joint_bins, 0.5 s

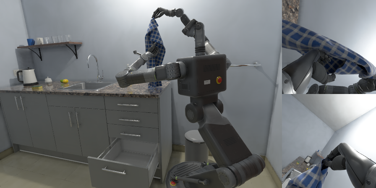R joints 129 14 -55 58 81 -49 15, 543 37 1542, 60 60 -53, 38 37 85, 0, tips 15 40 125, 20 52 126, 3 49 127, -12 47 122, -28 49 109. L joints 81 48 -59 110 127 -2 108, 509 52 1306, -1 -66 75, -77 49 41, 47, tips 15 -16 124, 21 -78 126, 4 -78 126, -13 -78 122, -28 -80 109. Torso joints 251. Camera -811 829 1250, 88 -41 -24, -43 -90 -6

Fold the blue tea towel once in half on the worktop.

128 128 128 128 128 128 128 0 128 128 128 128 128 128 128 128 128 128 128 128 128 128 128 139 127 129 119 132 120 133 124 128 128 128 128 128 128 128 128 128 128 128 128 128 128 128 128
